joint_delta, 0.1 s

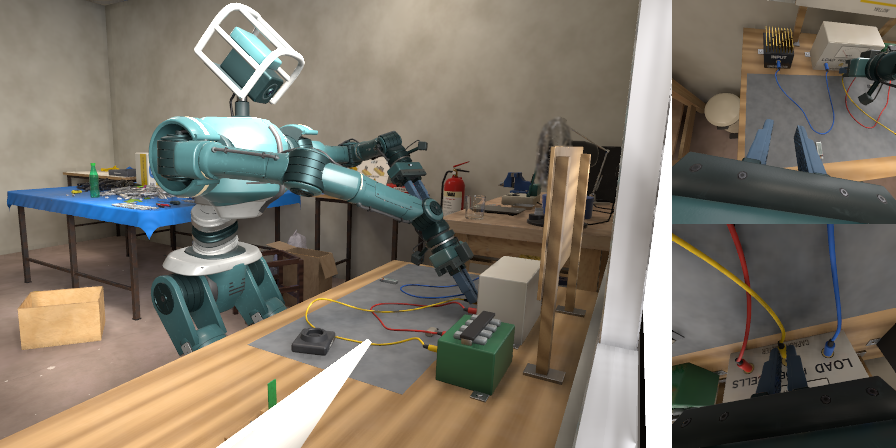R joints 88 -8 -114 51 -112 56 75, 645 55 46, 57 -1 -82, 2 100 0, 9. L joints 109 94 -98 134 -102 62 29, 414 326 216, 62 -17 -77, -27 -96 0, 30. Torso joints 360. Base. Camera 903 -958 375, -51 84 -17, 85 52 2

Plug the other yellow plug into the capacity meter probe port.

R498498501494501499496491
